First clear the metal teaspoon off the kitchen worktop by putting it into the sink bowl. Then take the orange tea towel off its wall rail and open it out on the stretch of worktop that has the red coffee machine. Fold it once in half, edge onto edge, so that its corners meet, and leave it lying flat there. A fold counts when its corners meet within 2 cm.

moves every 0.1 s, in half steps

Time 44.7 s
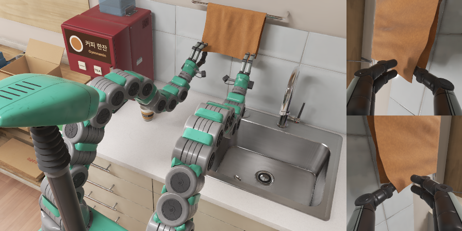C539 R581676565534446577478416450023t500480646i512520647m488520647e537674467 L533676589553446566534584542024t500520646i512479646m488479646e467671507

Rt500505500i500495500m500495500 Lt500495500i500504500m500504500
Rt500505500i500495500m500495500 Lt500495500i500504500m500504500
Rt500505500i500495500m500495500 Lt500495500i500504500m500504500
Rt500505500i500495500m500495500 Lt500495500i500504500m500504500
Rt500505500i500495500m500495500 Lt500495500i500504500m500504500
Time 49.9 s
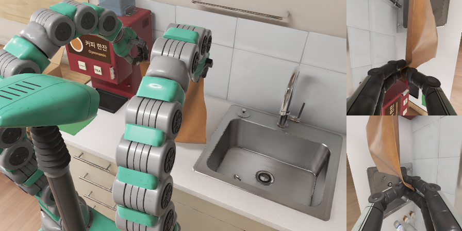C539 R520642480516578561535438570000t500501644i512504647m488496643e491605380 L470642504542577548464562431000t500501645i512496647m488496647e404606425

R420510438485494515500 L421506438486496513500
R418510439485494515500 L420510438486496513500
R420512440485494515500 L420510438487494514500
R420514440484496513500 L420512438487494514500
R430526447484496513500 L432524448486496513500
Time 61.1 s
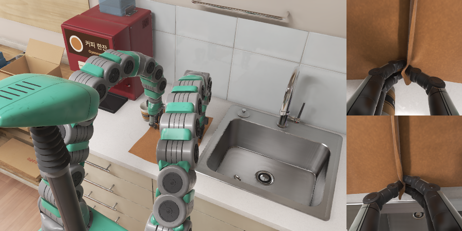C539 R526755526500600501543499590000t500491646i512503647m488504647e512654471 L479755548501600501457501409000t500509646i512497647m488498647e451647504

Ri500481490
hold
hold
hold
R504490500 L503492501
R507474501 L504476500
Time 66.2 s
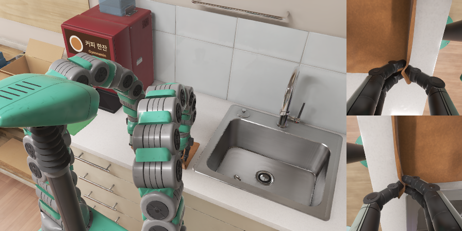C539 R508749486500600501543499590000t500492645i512503647m488504647e494637439 L462749507500600500458500409000t500508646i512497647m488498647e436633471

R495528487 L493526490
R498514494 L496512495
hold
L500500500
hold
hold
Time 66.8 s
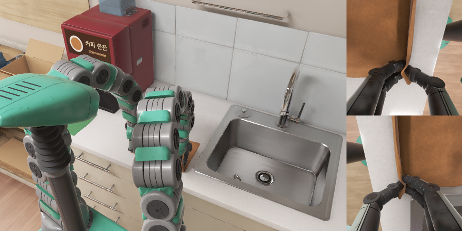C539 R507753484501600500543500590000t500492645i512503647m488504647e494639440 L461753506500600500458500409000t500508646i512497647m488498646e437635472

R499498498t500523487m500483491 L499498498t500477487i500519490m500517491
R498498496t500513492i500493495m500494495 L498498496t500488492i500508494m500506495
R498498494t500491499i500514500m500514500 L496498495t500509499i500487499m500485500
R498500494t500476500i500528500m500521500 L496498495t500524500i500472500m500476500
R497500493t500474501i500528500m500528501 L498498494t500526502i500472501m500470501
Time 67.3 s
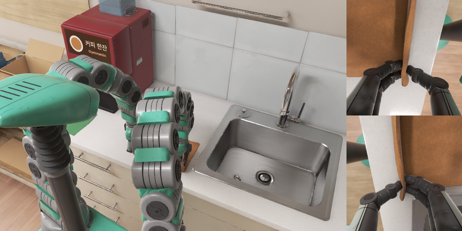C539 R507753483501600500543500590012t500485645i512513646m488513646e493639439 L460753504500600500458500409011t500516645i512487646m488488646e436635471

R495500493t500480501i500521500 L498498494t500520501i500479501
R495500493t500492500i500509500m500512500 L497500493t500508500i500491500m500488500
R497498493m500504500 L497500493m500496500
R498494494 L498496494
R498490496 L498490496
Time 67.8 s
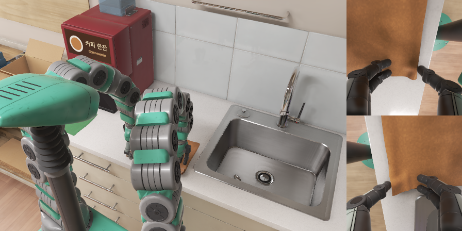C539 R506752481501600500543500590050t500466645i512533647m488533647e493638437 L459752503500600500458500409050t500534646i512467647m488467647e435634469

R500480500 L500480500
R502468504 L502468504
R507452517 L508452514
R514442527 L514442527
R515438531 L515438531
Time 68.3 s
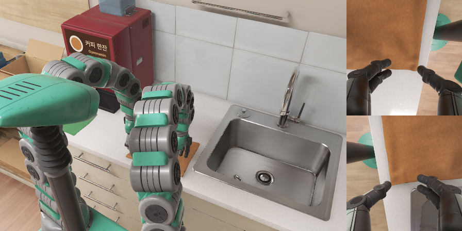C539 R507742484501600500543500590050t500466645i512533647m488533647e493634435 L461742505500600500458500409050t500534646i512467647m488467647e433630467

R516436532 L516436532
R516436532 L515438531
R517442530 L515444531
R512456523 L512456523
R508472514 L509472516
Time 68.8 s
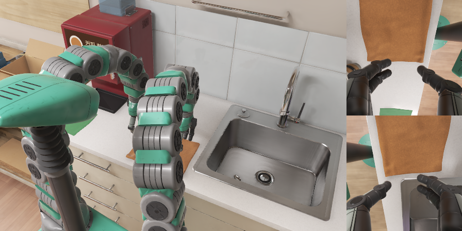C539 R511727491501600500543500590050t500466645i512533647m488533647e495629436 L464727513500600500458500409050t500534646i512467647m488467647e433625468

R503486507 L503486507
hold
hold
hold
hold
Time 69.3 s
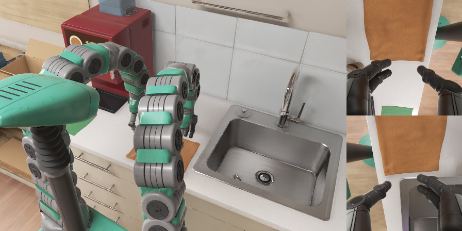C539 R511725492501600500543500590050t500466645i512533647m488533647e496628437 L465725514500600500458500409050t500534646i512467647m488467647e433624469

hold
hold
hold
hold
hold
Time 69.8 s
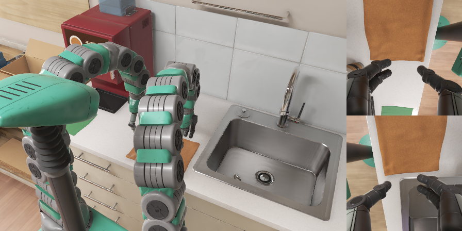C539 R511725492501600500543500590050t500466645i512533647m488533647e496629437 L465725514500600500458500409050t500534646i512467647m488467647e433624469

done
